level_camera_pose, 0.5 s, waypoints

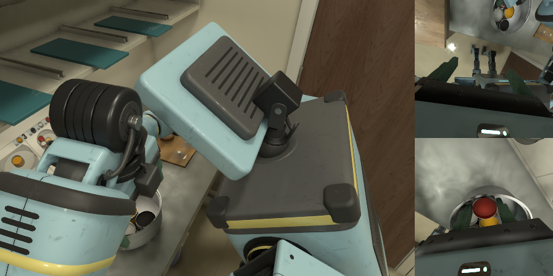R -257 657 459, 0 100 0, -61 0 79, 53. L -95 376 290, 6 98 20, 32 -21 92, 110. Base. Camera 1582, 2 63 78, 100 -4 0
R436664365500600500439500579053 L476594322506598520532479592110 B500500500

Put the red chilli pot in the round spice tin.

R436668365500600500439500579045
